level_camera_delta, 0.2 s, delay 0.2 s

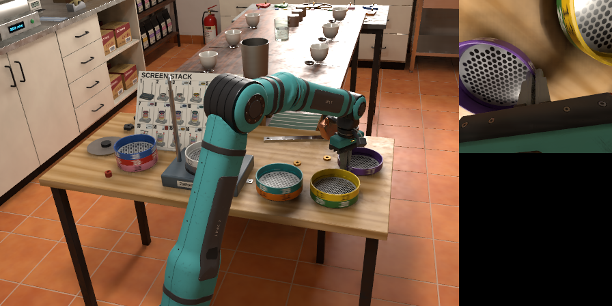R 343 849 1365, 0 100 0, -85 0 -52, 3. Base. Camera 876, -3 49 87, 100 6 0

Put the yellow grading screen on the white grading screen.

R500495501500500500523 B500500500
